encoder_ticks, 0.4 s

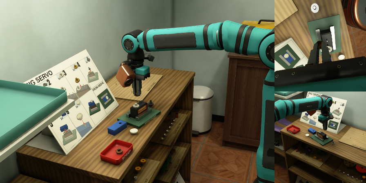R joints 22 -1 101 -1 80 -87, 599 -219 112, 0 -1 -100, -90 43 -1, 9. Camera 332 997 688, 19 -89 -42, -98 -19 -4
2298,2031,3200,2042,2956,1061,9

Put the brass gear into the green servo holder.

2275,2013,3225,2047,2955,1099,0
